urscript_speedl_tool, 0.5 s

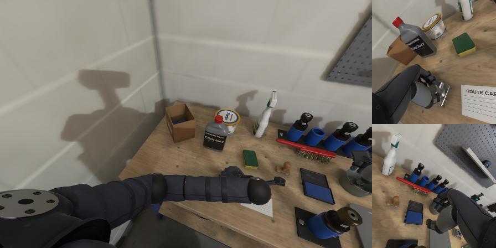R 523 431 217, 11 99 13, 64 -17 75, 35, tips 15 22 124, 21 72 125, 4 72 125, -13 73 122, -27 74 109. L 199 629 279, 0 100 1, 20 1 -98, 24, tips 15 -26 124, 21 -64 126, 3 -66 126, -12 -58 122, -28 -61 109. Camera 693, 0 70 72, 100 0 0

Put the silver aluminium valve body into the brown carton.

speedl(in_tool([0.000, 0.000, 0.000, 0.00, 0.00, 0.00]), a=5) # right
rq_move(161) # right
set_thumb([0.000, 0.000, 0.000]) # right
set_index([0.000, 0.000, 0.000]) # right
set_middle([0.000, 0.000, 0.000]) # right
set_ring([0.000, 0.000, 0.000]) # right
set_little([0.000, 0.000, 0.000]) # right
speedl(in_tool([-0.048, -0.077, -0.119, 0.10, 0.21, 0.16]), a=5) # left
rq_move(238) # left
set_thumb([0.002, -0.010, -0.004]) # left
set_index([0.000, 0.004, -0.002]) # left
set_middle([0.000, 0.006, -0.003]) # left
set_ring([0.000, 0.000, 0.000]) # left
set_little([0.000, 0.000, 0.000]) # left
